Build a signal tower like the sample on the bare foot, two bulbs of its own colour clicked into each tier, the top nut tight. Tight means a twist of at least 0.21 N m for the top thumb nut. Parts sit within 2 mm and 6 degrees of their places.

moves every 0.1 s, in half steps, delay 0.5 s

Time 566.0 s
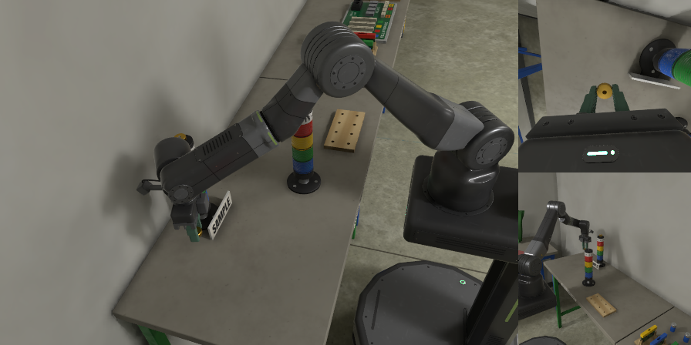C543 R445696411500600500496500600028e526592417

R547456531501466498500
R546460535501466498500
R545460537500464500500
R544462539500464500500
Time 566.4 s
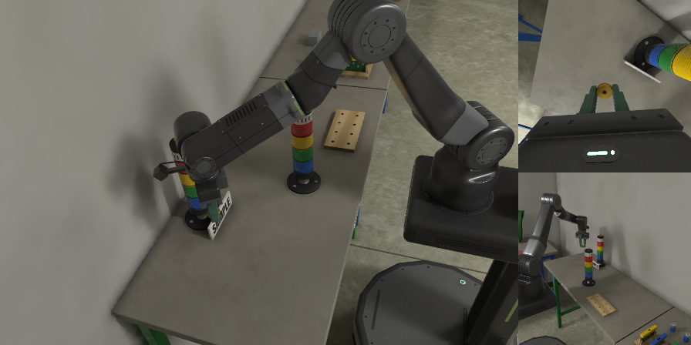C543 R456685415499600500469500595028e537580421

R542464540500464500500
R540464539500464500500
R540464539500464500500
R538466538501464498500
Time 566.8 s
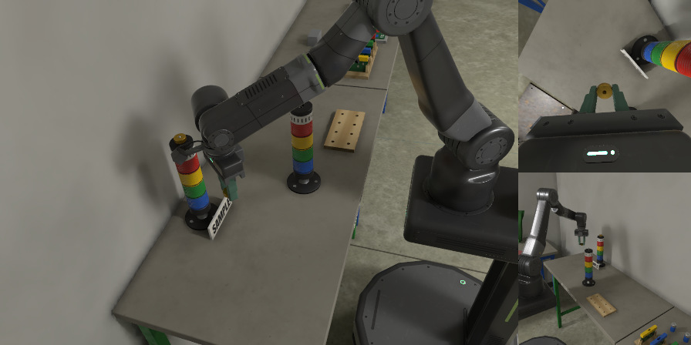C543 R466676422500600500444500583028e548572426

R537468540501464498500
R535468539500464500500
R534468537500464500500
R532468536500464500500
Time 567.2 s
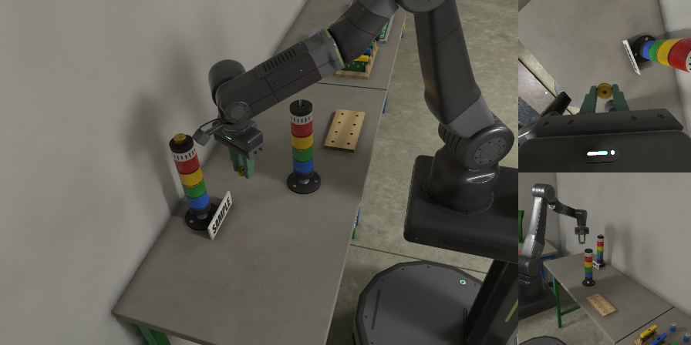C543 R475668431499600500423500564028e557566431

R532470536500464500500
R530472537500466500500
R526472535500466500500
R524474535502464501500
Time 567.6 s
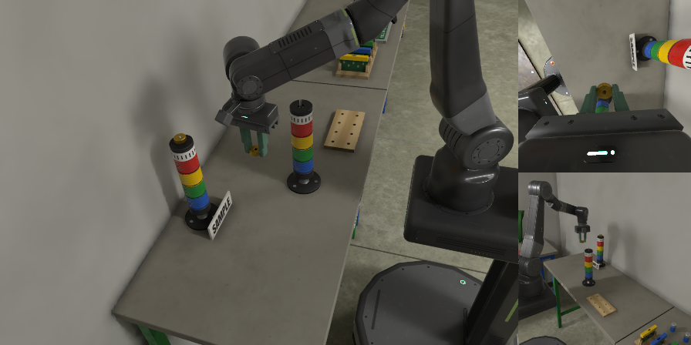C543 R482661439500600500408500540028e566562435

R524478535502464501500
R524480535500464500500
R524482535500464500500
R524484535500464500500
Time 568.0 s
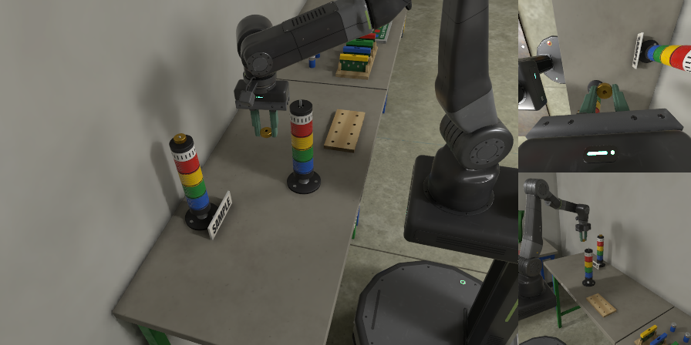C543 R488655447500600499401500514028e573560437

R524488535500464500500
R524490535500464500500
R525494533502464501500
R525496533502464501500
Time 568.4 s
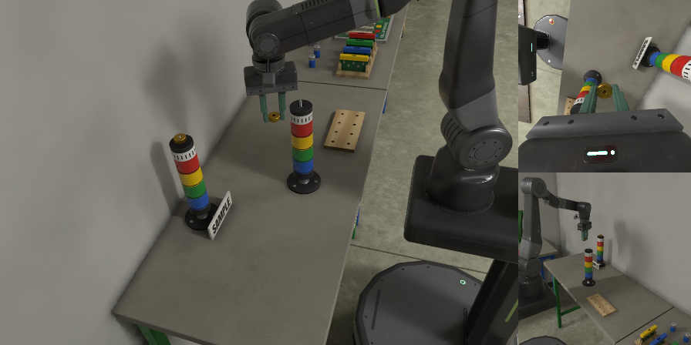C543 R493651455500600500401500486028e578558439

R526496531501464498500
R524496530501464498500
R522498529500464500500
R523498527500464500500
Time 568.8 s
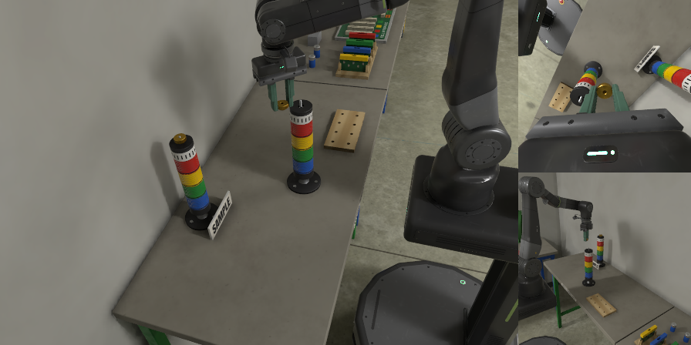C543 R498649463500600500409499459028e582557441

R524500526500466500500
R522502525500468500500
R518504523500472500500
R513508516502480501500
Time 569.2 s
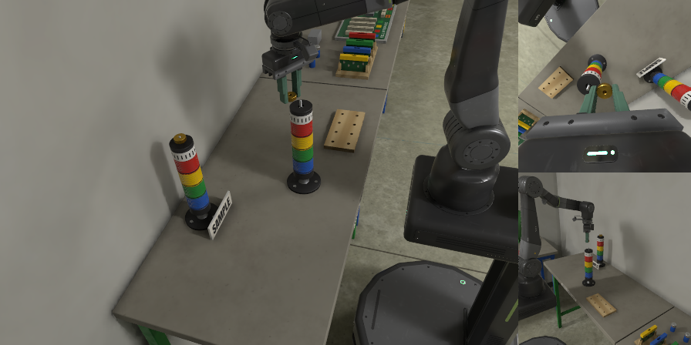C543 R503648469500600500424500435028e585557442

R509510510502486501500
R505512504
R502512501
R500510500
